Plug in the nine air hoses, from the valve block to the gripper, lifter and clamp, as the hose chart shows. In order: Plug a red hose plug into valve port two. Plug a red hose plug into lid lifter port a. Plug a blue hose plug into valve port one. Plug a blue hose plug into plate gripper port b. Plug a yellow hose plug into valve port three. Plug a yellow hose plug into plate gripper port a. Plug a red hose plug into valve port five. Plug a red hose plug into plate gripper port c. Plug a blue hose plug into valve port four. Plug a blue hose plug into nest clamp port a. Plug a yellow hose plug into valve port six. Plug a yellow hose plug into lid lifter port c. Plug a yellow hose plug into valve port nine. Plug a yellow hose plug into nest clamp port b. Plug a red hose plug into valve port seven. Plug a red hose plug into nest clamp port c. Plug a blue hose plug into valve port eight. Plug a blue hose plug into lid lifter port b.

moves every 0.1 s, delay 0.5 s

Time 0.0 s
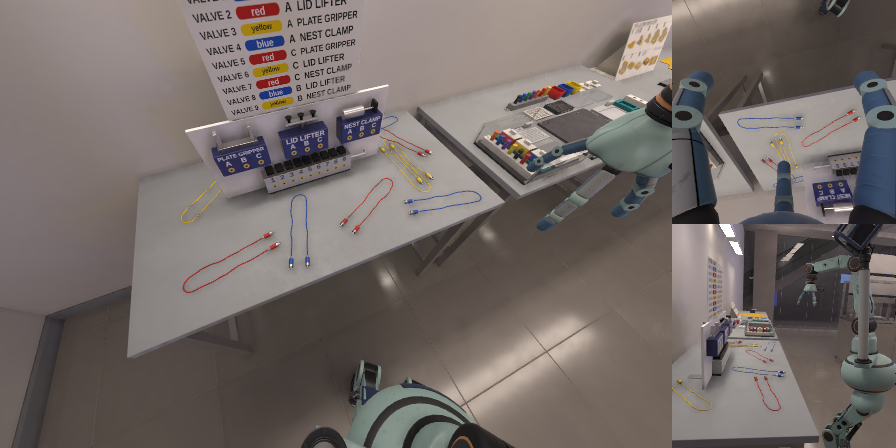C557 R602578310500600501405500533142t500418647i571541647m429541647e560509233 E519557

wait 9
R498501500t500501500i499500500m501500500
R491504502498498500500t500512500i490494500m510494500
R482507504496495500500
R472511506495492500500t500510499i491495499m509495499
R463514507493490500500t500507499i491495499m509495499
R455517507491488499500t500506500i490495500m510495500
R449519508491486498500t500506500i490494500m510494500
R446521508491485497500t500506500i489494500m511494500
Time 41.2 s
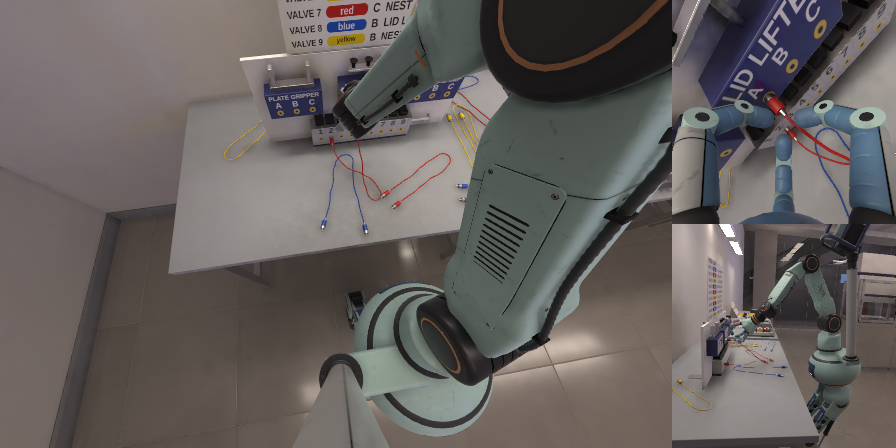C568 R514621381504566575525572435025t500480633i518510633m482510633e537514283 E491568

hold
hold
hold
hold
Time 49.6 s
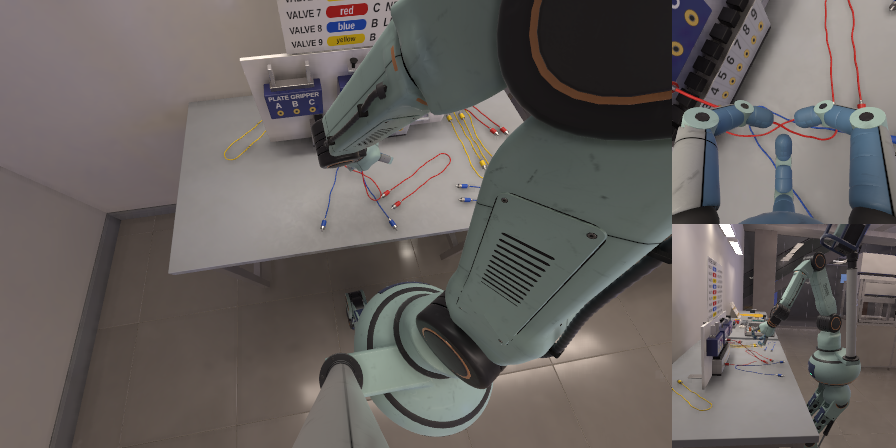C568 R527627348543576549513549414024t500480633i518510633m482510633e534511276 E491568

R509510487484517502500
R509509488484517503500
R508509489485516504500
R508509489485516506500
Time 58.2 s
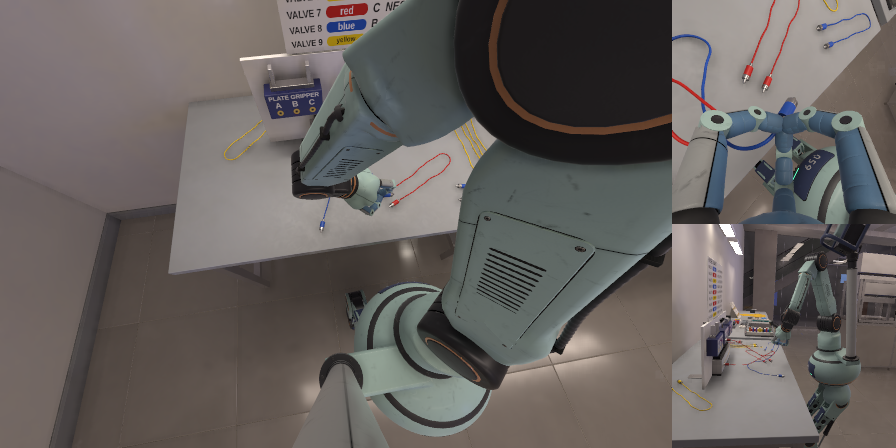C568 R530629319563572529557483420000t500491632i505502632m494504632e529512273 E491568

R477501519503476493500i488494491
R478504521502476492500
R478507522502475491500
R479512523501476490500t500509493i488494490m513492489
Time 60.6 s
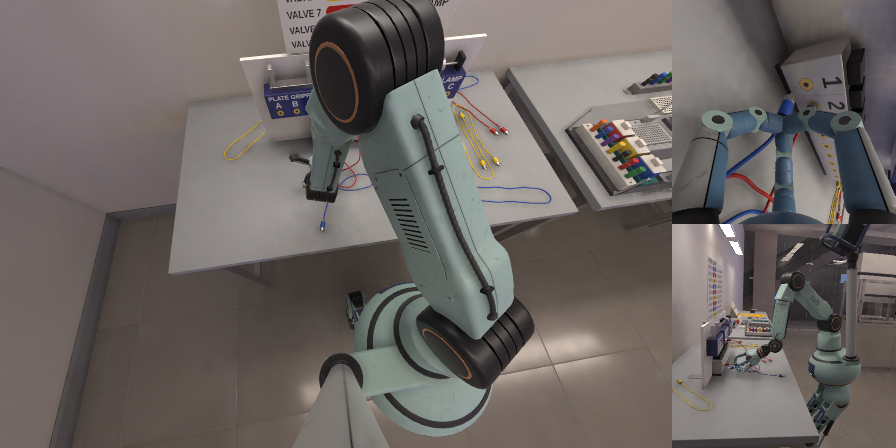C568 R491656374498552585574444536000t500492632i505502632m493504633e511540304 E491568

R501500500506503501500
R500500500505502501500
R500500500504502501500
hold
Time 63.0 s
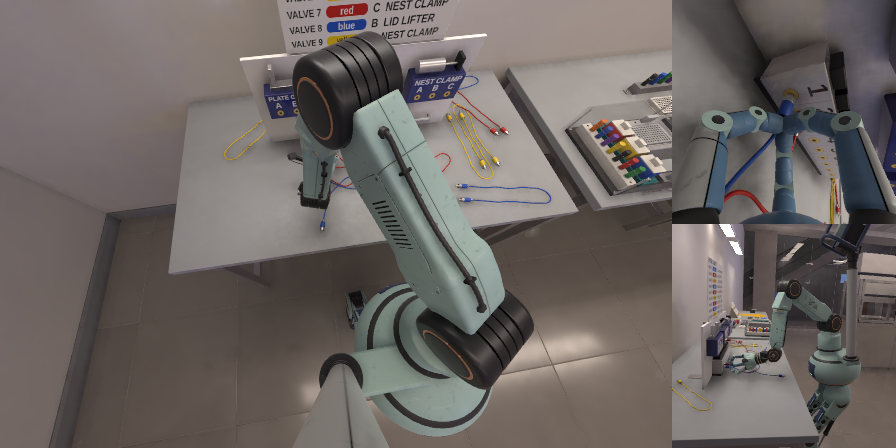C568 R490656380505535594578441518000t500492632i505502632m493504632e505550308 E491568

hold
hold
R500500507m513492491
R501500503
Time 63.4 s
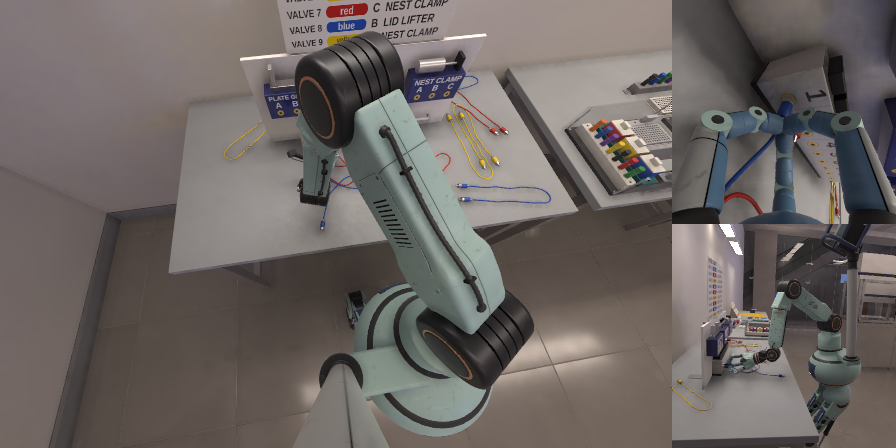C568 R490656382505535594578441518000t500492631i505502631m493504631e505551309 E491568

R501501500
R501501497
hold
Rm513492490
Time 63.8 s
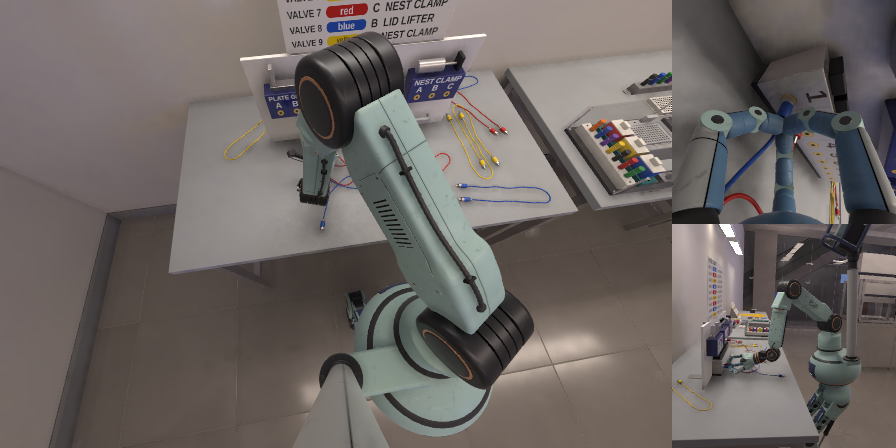C568 R490656383505535594578441518000t500492631i505502631m493504631e505551309 E491568

hold
hold
Rt500507495i490495492m511493491
Rt500500497i499500496m503498495
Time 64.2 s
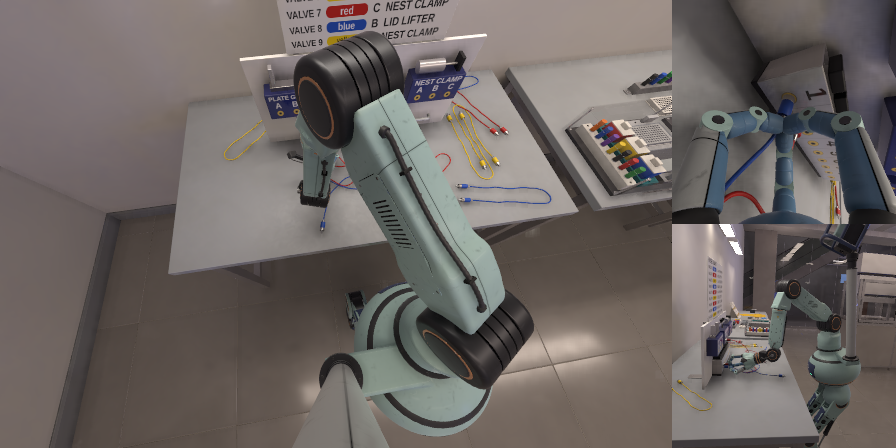C568 R490656381505534594578441518000t500492632i505502632m493504632e505550308 E491568

R500500500t500491501i509505500m493504499
Rt500488502i512507501m489506500
Rt500488501m488507501
Rt500495500m493504502
hold
Ri501501500
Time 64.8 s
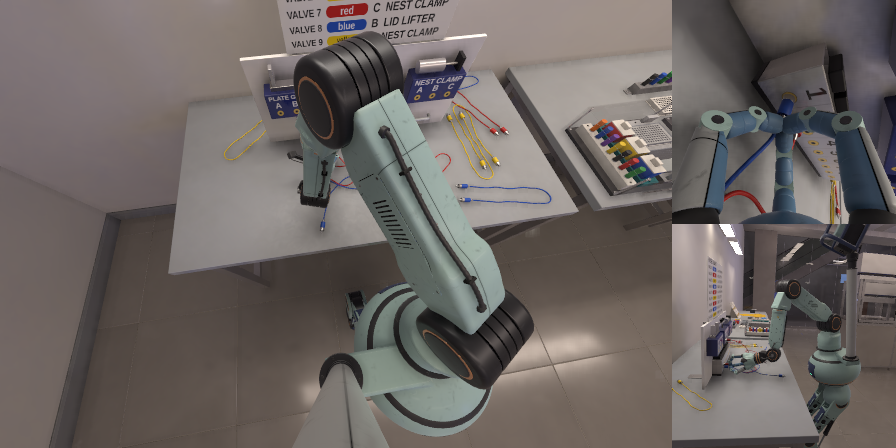C568 R490656381505534594579441518000t500491632i506503631m493504632e505551308 E491568

hold
hold
hold
hold
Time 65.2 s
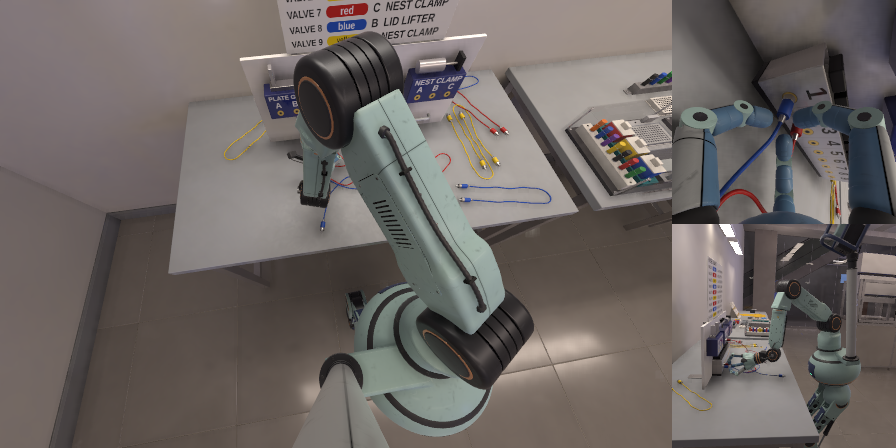C568 R490656381505534594578441518024t500480633i517509633m483510632e505551308 E491568

R500499500
R500498499
R501495497
R501492494
R501490492
R502490491
R501492493
R500496496
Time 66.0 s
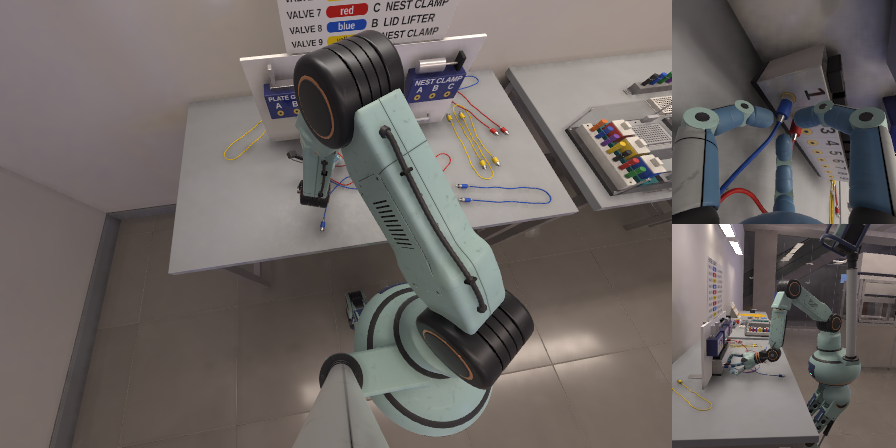C568 R490655381505534594579441518024t500480633i517510633m482510633e505550308 E491568

hold
hold
hold
R501496491
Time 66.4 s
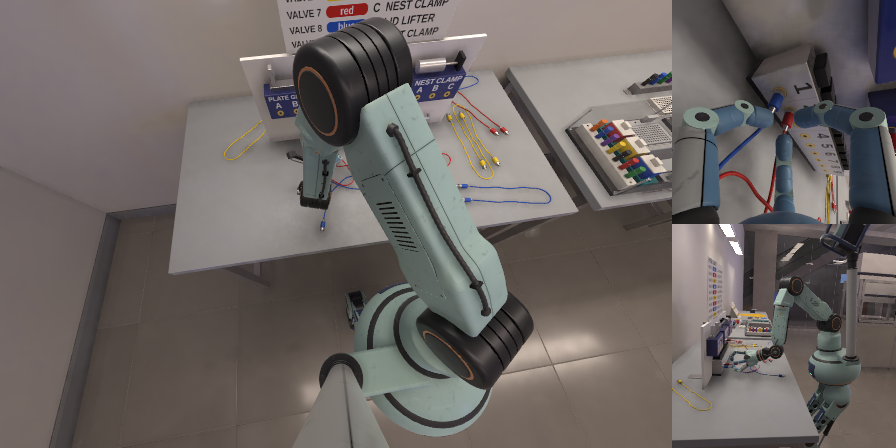C568 R491651377505534594579441518024t500480633i517510633m482510633e506546305 E491568

R503491480
R505487469500502501500
R506485464501506503500
R505488466502514507500
R502492472502521511500
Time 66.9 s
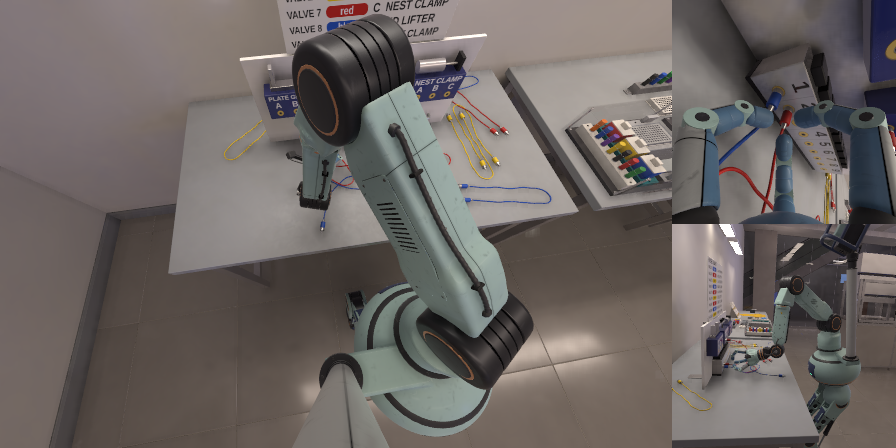C568 R491650376505534594579441518024t500480633i517510633m482510633e506545304 E491568

R500496479502525513500
R499498485503526515500
R499499489503526515500
R499500490503526515500
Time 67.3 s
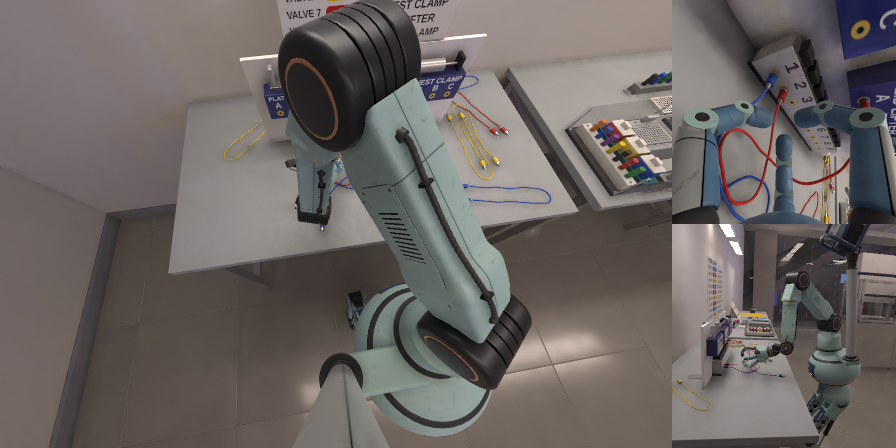C568 R493645363509534594582444512024t500480633i517510633m482510633e504539298 E491568

R498500490502526515500
R499499490502525515500
R499499490502525516500
R499499491502525515500
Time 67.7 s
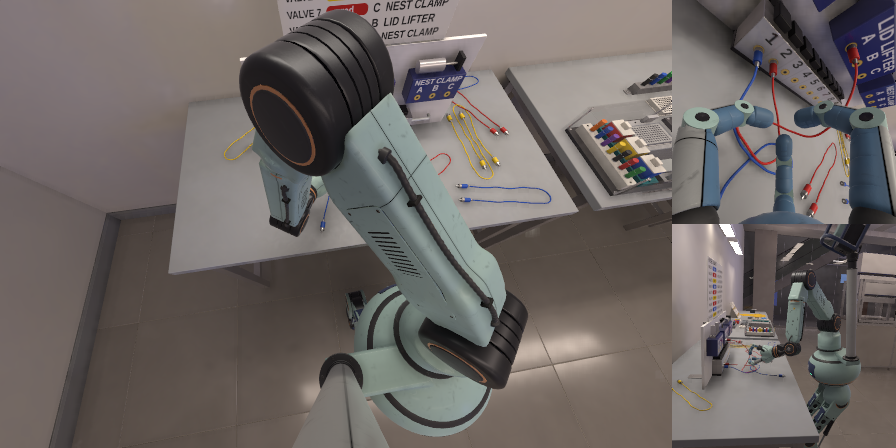C568 R494643354535535587590462479024t500480633i517510633m482510633e498538290 E491568

R499499491501525515500
R500500491501525515500
R500500492500525515500
R500499492500526514500
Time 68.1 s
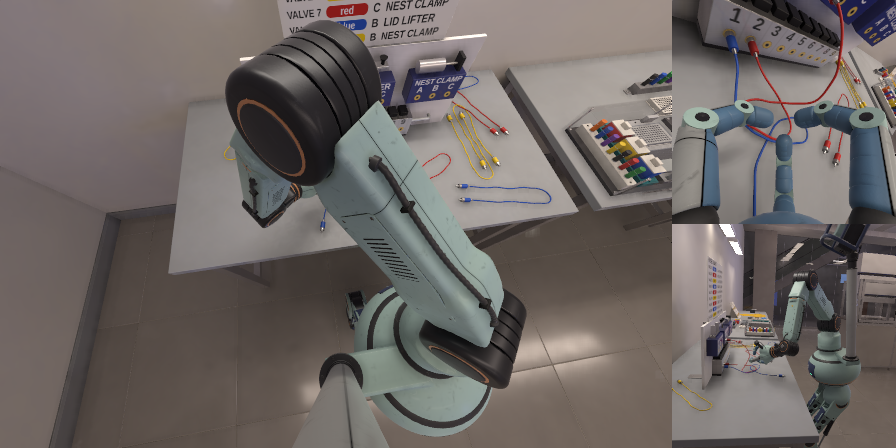C568 R494643348556543571582484445024t500480633i517510633m482510633e495539288 E491568

R500499492499526514500
R500499492499526514500
R501499492499526513500
R501499492498526512500
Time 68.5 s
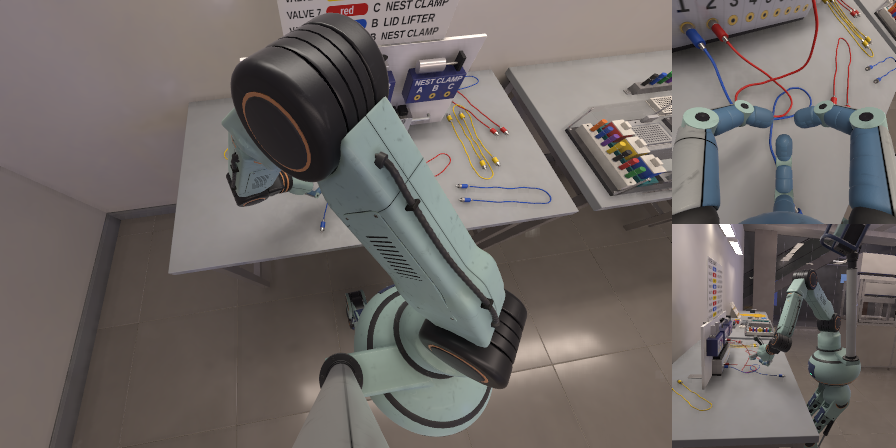C568 R494643344567557548557502418024t500480633i517510633m482510633e497538288 E491568

R500499492497527512500
R501499493496527511500
R501499493496527511500
R502500492495527510500
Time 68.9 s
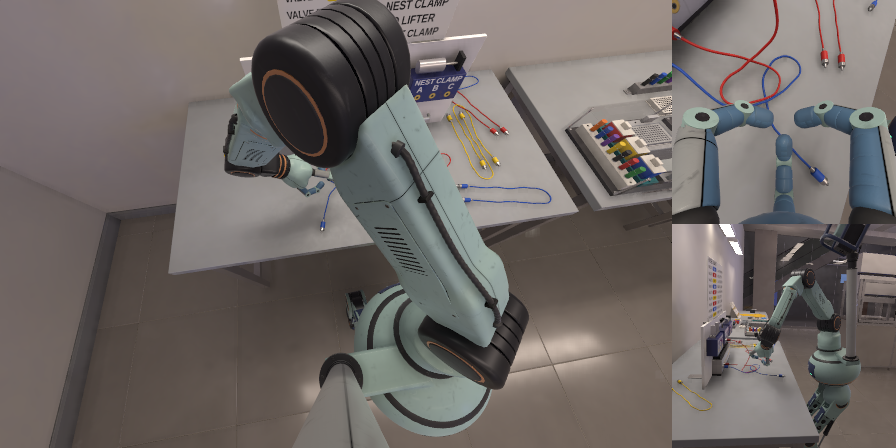C568 R494643339567571521520510402024t500480633i517510633m482510633e501536291 E491568

R502500493495527509500
R501500493494528509500
R501499493493528509500
R502499493493527508500
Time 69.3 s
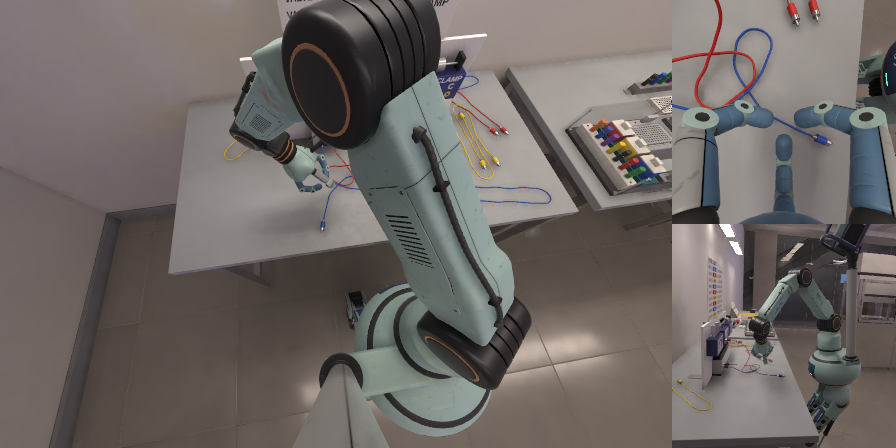C568 R494643335556583492478505403024t500480633i517510633m482510633e506535295 E491568

R502500492492527507500
R502501492491527506500
R501502493491524505500
R501504493492521504500
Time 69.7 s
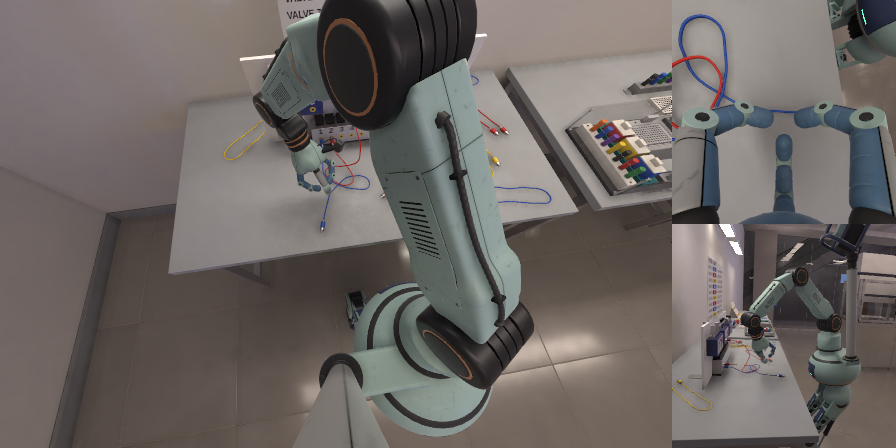C568 R494643331535588466441493420024t500480633i517510633m482510633e513534299 E491568

R500509491493517504500
R499514490495514503500
R499515491497509502500
R499512493498504501500
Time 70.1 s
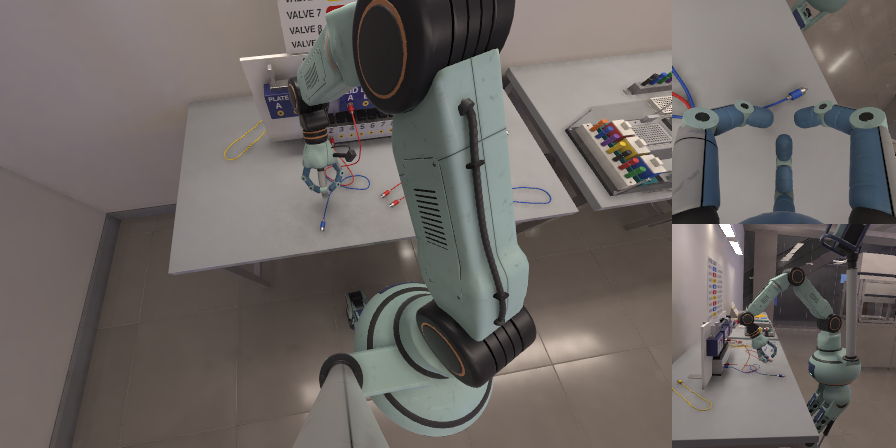C568 R493643327508585447416478451024t500480633i517510633m482510633e521534303 E491568

R499507497
R500502499500501500500
R500500500
R500500500
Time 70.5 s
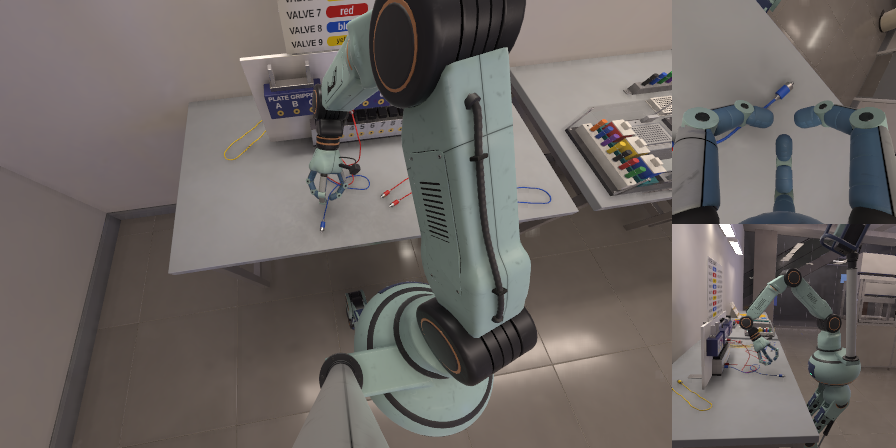C568 R493648323490579440408470475024t500480633i517510633m482510633e525535307 E491568

R500502499500499500500
R498510493500497500500
R497518487500495500500
R496521484501495500500
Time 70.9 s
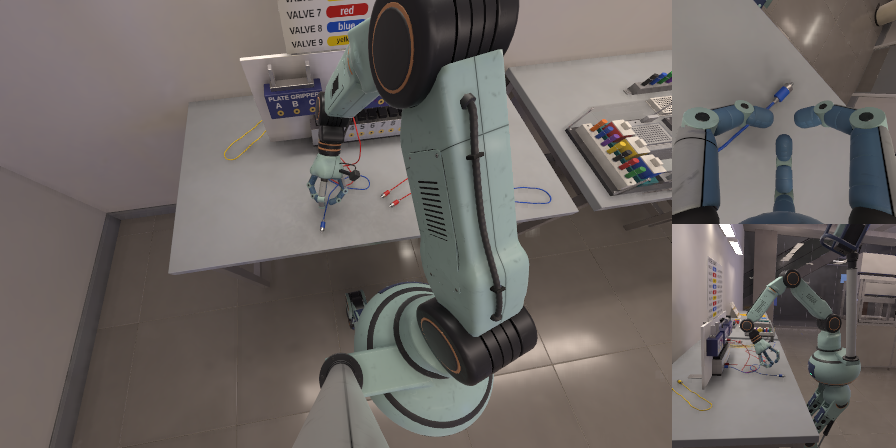C568 R492650322488579439408469478024t500480633i517510633m482510633e525536308 E491568

R496520484501495500500
R498517488
R499512493500499500500
R500508497
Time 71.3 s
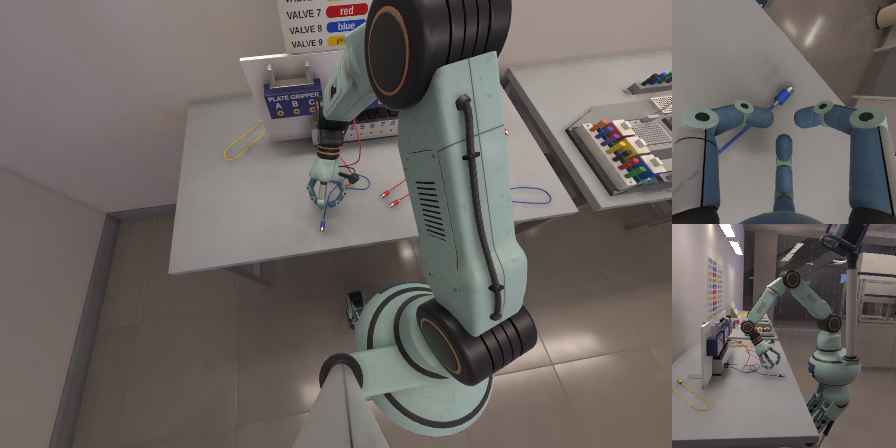C568 R492653320490579439408469475024t500480633i517510633m482510633e524537308 E491568

R500506498
hold
hold
hold
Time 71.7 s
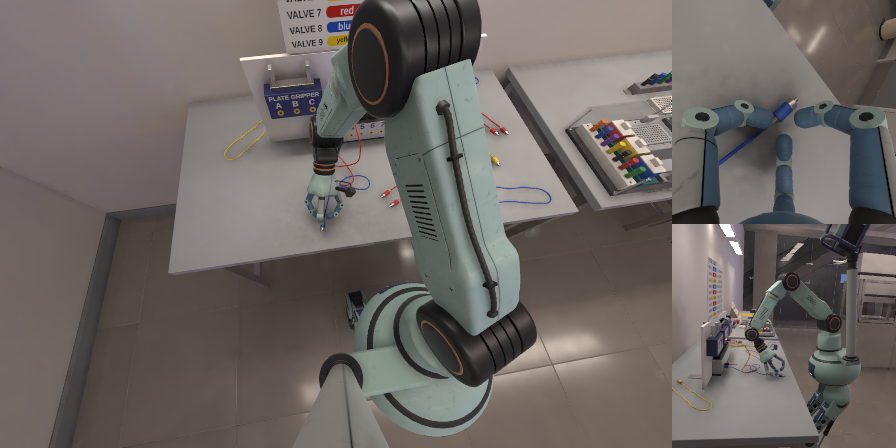C568 R491661314494579439410469470025t500480633i517510633m482510633e520540309 E491568

hold
R501501501500501500500
R501503501
R500505500
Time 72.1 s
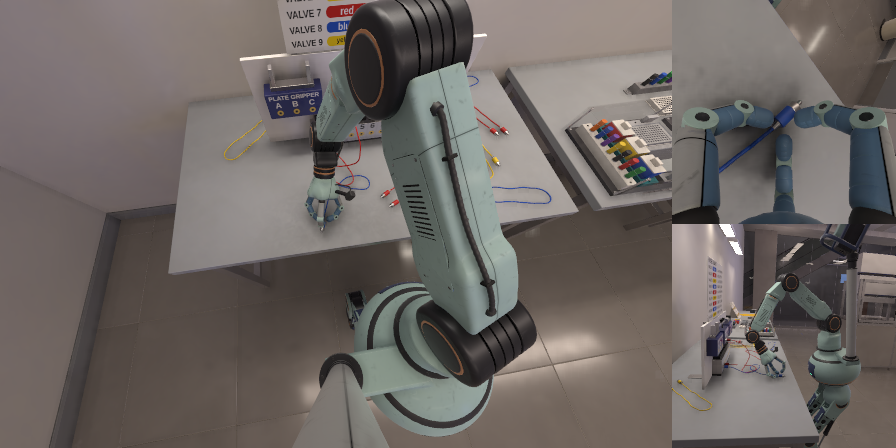C568 R491663313494579439410469470025t500480633i517510633m482510633e519542310 E491568

R500505500
R500503500
Rt500505500i496498500m504497500
hold
R500502499i496498500
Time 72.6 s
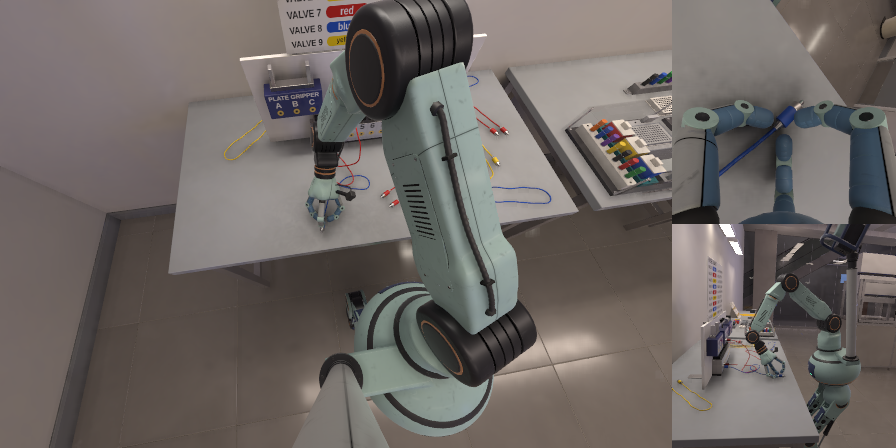C568 R491664313493579439410469470025t500480633i517510633m482510633e520542310 E491568

R500501499t500504500i496497500m504496500
Ri496497500
Rt500504500i498499500m504497500
Rt500504500i501500500m504497500
R500502500t500504501i501500500m500500499
